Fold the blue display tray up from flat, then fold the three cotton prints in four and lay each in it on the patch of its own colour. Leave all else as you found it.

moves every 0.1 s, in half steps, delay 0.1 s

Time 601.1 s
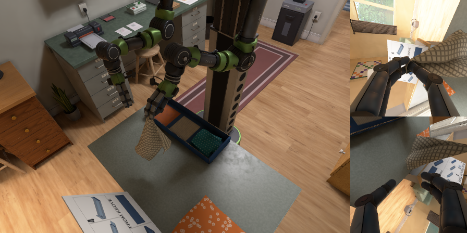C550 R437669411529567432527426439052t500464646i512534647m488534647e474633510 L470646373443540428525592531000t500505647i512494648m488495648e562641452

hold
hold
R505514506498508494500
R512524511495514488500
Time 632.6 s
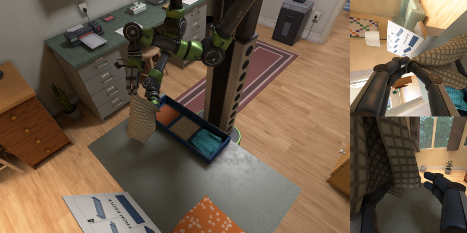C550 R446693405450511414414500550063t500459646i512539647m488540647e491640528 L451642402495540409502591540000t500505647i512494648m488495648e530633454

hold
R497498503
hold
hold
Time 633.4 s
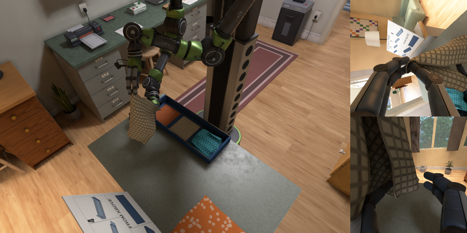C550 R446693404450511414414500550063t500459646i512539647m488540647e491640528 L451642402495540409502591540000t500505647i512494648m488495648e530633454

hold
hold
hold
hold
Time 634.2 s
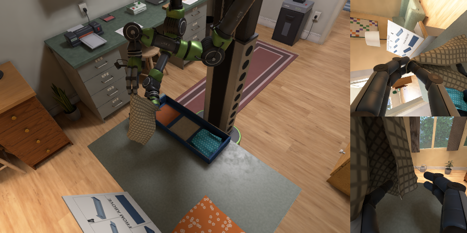C550 R446693405450511414414500550063t500459646i512539647m488540647e491640528 L451642402495540409502591540000t500505647i512494648m488495648e530633454

hold
hold
hold
hold
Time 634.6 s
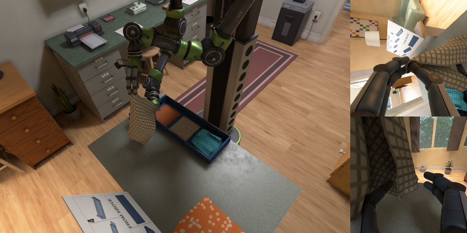C550 R446693405450511414414500550063t500459646i512539647m488540647e491640528 L451642402495540409502591540000t500505647i512494648m488495648e530633454

hold
hold
hold
hold
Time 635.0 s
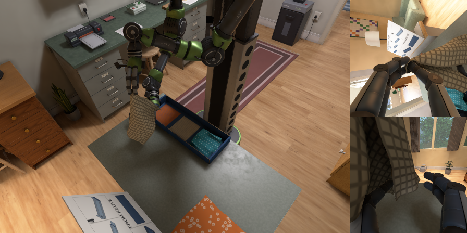C550 R446693405450511414414500550063t500459646i512539647m488540647e491640528 L451642402495540409502591540000t500505647i512494648m488495648e530633454

hold
hold
hold
hold
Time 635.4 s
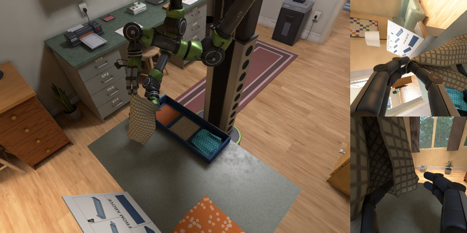C550 R446693405450511414414500550063t500459646i512539647m488540647e491640528 L451642402495540409502591540000t500505647i512494648m488495648e530633454

hold
hold
hold
hold
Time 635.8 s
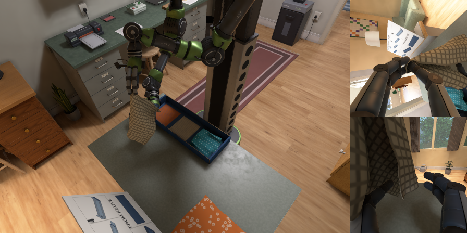C550 R446693405450511414414500550063t500459646i512539647m488540647e491640528 L451642402495540409502591540000t500505647i512494648m488495648e530633454

hold
hold
hold
hold
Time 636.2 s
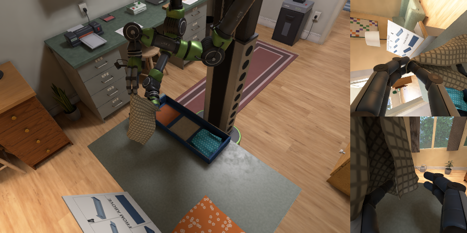C550 R446693405450511414414500550063t500459646i512539647m488540647e491640528 L451642402495540409502591540000t500505647i512494648m488495648e530633454

hold
hold
hold
hold
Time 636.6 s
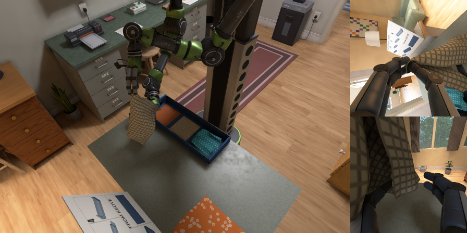C550 R446693405450511414414500550063t500459646i512539647m488540647e491640528 L451642402495540409502591540000t500505647i512494648m488495648e530633454

R501500507500506500500t500505500i500495500m500495500
R503500510500510500500
R506500513502514499500t500505500i500495500m500495500
R507500515502516499500t500505500i500495500m500495500
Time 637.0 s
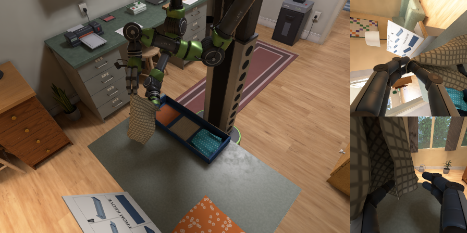C550 R446693405446511416416500554055t500464646i512535647m488535647e492640529 L450642402495540409502591540000t500505647i512494648m488495648e530633454

R506500516502518499500t500505500i500495500m500495500
R504500515500516500500t500505500i500495500m500494500
R502502512500512500500t500506500i500495500m500494500
Rt500506500i500494500m500494500
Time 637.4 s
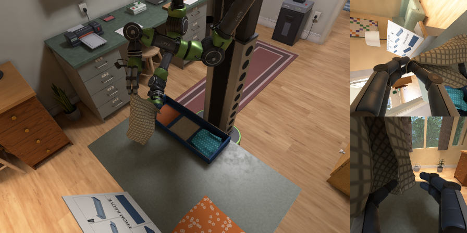C550 R447693407439512422421500561041t500471646i512529647m488528647e494641532 L451642402495540409502591540000t500505647i512494648m488495648e530633454

Rt500506500i500494500m500494500
Rt500506500i500494500m500494500
Rt500506500i500494500m500494500
Rt500506500i500494500m500494500
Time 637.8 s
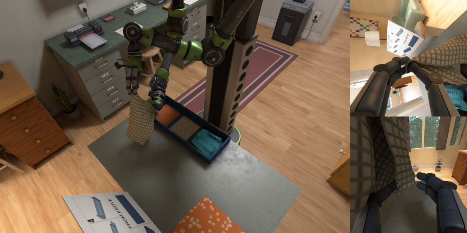C550 R447693407438512422422500562029t500477646i512523647m488522647e494641532 L450642402495540409502591540000t500505647i512494648m488495648e530633454

Rt500506500i500494500m500494500
Rt500506500i500494500m500494500
Rt500506500i500494500m500494500
Rt500506500i500494500m500494500
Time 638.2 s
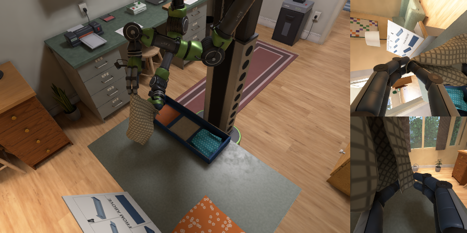C550 R447693407438512422422500562014t500484646i512516647m488516647e494641532 L451642402495540409502591540000t500505647i512494648m488495648e530633454

Rt500506500i500494500m500494500
Rt500506500i500494500m500494500
Rt500506500i500494500m500494500
Rt500506500i500494500m500494500
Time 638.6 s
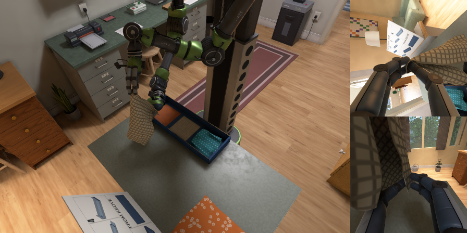C550 R447693407438512422422500562000t500491646i512509647m488509647e494641532 L451642402495540409502591540000t500505647i512494648m488495648e530633454

Rt500506499i500494499m500493499
Rt500506499i500494499m500493499
Rt500503499i500498499m500497499
Rt500506497i500495498m500494497
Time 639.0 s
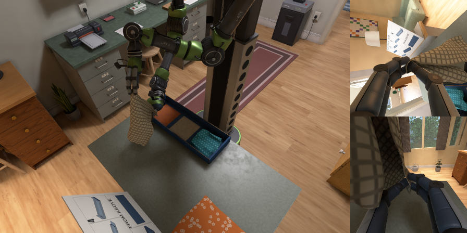C550 R447693407438512422422500562000t500493647i512506648m488506648e494641532 L451642402495540409502591540000t500505647i512494648m488495648e530633454

Rt500510495i500492497m500491496
Rt500511495i500491496
hold
hold
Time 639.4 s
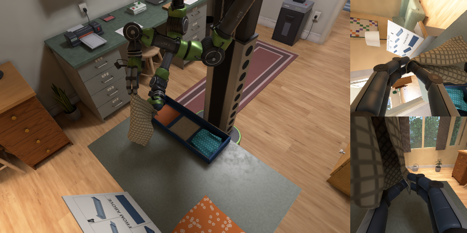C550 R447693407438512422422500562000t500494646i512506647m488506648e494641532 L451642402495540409502591540000t500505647i512494648m488495648e530633454

hold
Ri500492497
hold
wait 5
R495496507507494505500 L501504504501506502500
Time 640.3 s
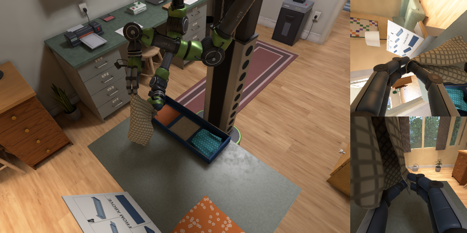C550 R447693407438512422422500562000t500494646i512506647m488506648e494641532 L451642402495540409502591540000t500505647i512494648m488495648e530633454

R492494512513490510500 L502506509504514502500
R484490521517486514500 L505506512504518502500
R478490532519484516500 L506506513506520500500
R473492539520484517500 L505506512505522503500
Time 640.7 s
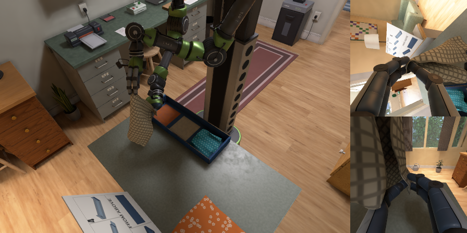C550 R446692409442514420419492557000t500494646i512506647m488506648e495641536 L451642403488542410504591542000t500505647i512494648m488495648e534634454

R471492543520484517500 L505508512505522503500
R472492542521484516500 L503508510505522503500
R472492542521484516500 L505508509504522502500
R471490540523486517500 L505506509507522502500
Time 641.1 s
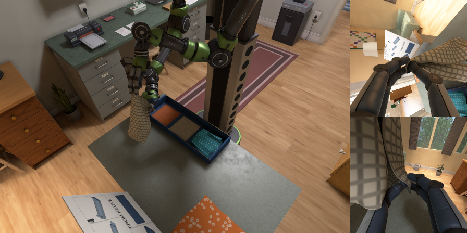C550 R442690415448518416415478548000t500494646i512505647m488506648e497641539 L452643404477544413508590544000t500505647i512494648m488495648e539636454

R472490542523486517500 L506506510507522502500
R474490540523484517500 L505506512505522503500
R474488538521484516500 L505508512504522502500
R474488538521484516500 L505508512504522502500
